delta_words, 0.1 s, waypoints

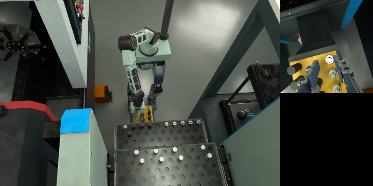R 45 1628 629, 2 97 -25, -100 0 -8, 38. Base. Camera 1723, 3 88 47, 100 -4 0

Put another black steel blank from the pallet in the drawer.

R right 29 up 4 away 13 tipnear 1 open 1 B500500500
